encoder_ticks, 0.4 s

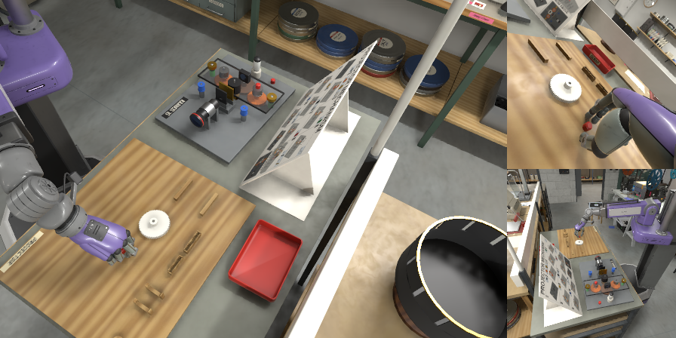R joints -1 81 26 27 -54 -49, 627 96 25, 0 0 -100, 77 64 0, 25, tips 15 28 122, 24 68 123, 6 68 123, -8 31 75, -18 31 68. Torso joints 662. Base. Camera 1033 111 842, -42 37 -83, 59 80 6
2031,2974,26,2361,1434,1491,25,15,28,122,24,68,123,6,68,123,-8,31,75,-18,31,68,662,0,0,2048

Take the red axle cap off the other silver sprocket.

2019,3027,20,2350,1381,1507,26,15,27,122,24,68,123,6,68,122,-9,32,78,-18,32,70,662,0,0,2048
